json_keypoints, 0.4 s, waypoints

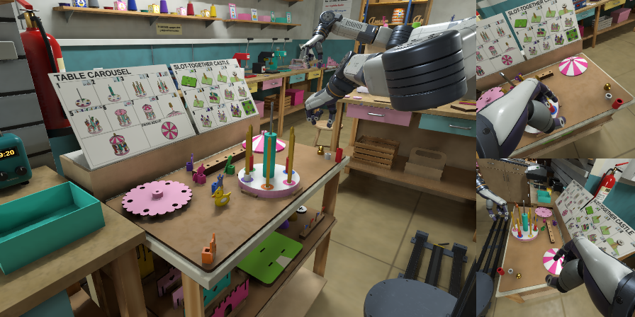R 652 -161 363, -33 20 -92, 51 86 1, 21, tips 15 22 124, 15 72 125, 6 43 74, -10 41 66, -21 39 59. L 446 194 223, -1 -37 -93, -100 0 1, 21, tips 15 -21 125, 15 -72 126, 6 -43 74, -10 -40 66, -21 -39 59. Base. Camera 103 1052 471, 57 -72 -39, -78 -62 0
{"right": {"points": [690.7, -185.3, 473.7, 641.2, -178.7, 362.6, 662.1, -143.1, 363.1], "thumb": [15.3, 21.6, 124.2], "index": [15.4, 72.1, 125.3], "middle": [5.9, 43.5, 74.0], "ring": [-10.1, 40.8, 65.9], "little": [-21.1, 39.0, 59.3]}, "left": {"points": [446.4, 238.2, 334.2, 425.1, 193.7, 222.9, 466.4, 193.7, 222.6], "thumb": [15.0, -21.2, 124.8], "index": [14.7, -71.9, 125.7], "middle": [6.4, -43.2, 74.2], "ring": [-10.1, -39.8, 66.0], "little": [-21.1, -39.0, 59.2]}, "base": [0.0, 0.0, 0.000]}

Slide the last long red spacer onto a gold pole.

{"right": {"points": [690.9, -185.5, 473.5, 641.5, -178.7, 362.4, 662.3, -143.2, 362.9], "thumb": [15.2, 21.2, 124.3], "index": [15.3, 71.9, 125.1], "middle": [5.7, 43.9, 73.8], "ring": [-10.2, 40.8, 65.6], "little": [-21.6, 39.1, 58.8]}, "left": {"points": [438.1, 100.4, 271.8, 417.0, 55.7, 160.5, 458.3, 55.5, 160.4], "thumb": [15.0, -21.3, 124.8], "index": [14.5, -71.5, 125.7], "middle": [6.3, -43.6, 73.8], "little": [-21.6, -39.1, 58.9]}, "base": [0.0, -0.1, 0.000]}
